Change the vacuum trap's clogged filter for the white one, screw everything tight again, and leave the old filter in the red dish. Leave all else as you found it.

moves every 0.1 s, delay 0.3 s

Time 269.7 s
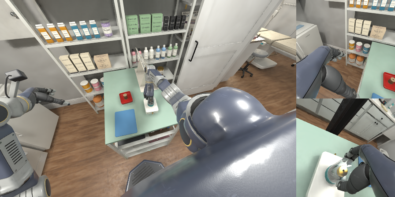C552 R505663370501600499491499400049t515514624i524578625m506578625r490540563l479539557e533601329 L399589314529581551584504447096t515512623i521394624m504394625r487393622l472396602e406613229 E464552

R501501499500553500500
R501501498501554500500t503527494r500501498l500501498
R501501498501554500500
R501501498500553500500
R501501498500553500500r499501499l500501499
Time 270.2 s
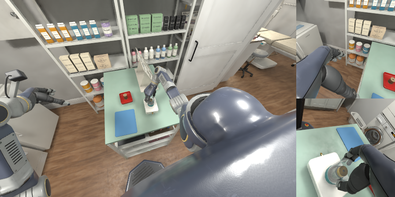C552 R505664370501600500420500440048t514514624i524578625m506577625r491540559l479540553e545617314 L399589314529581551584504447096t515512623i521394624m504394625r487393622l472396602e406613229 E464552

R500501498500553500500
R500501498500554500500
R500501498500554500500t504527495r500501499l500501499
R500501498500553499500
R500500497500552499500
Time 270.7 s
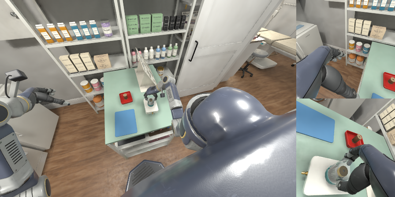C552 R505664370500600499407500536048t514514624i524577625m506577625r490541557l478541552e542632289 L399589314529581551584504447096t515512623i521394624m504394625r487393622l472396602e406613229 E464552

R500500497500551499500e488503479
R500500497500550500500e486501490
R500500497500550499500e484500501
R499500498500551499500
R499500498500553499500
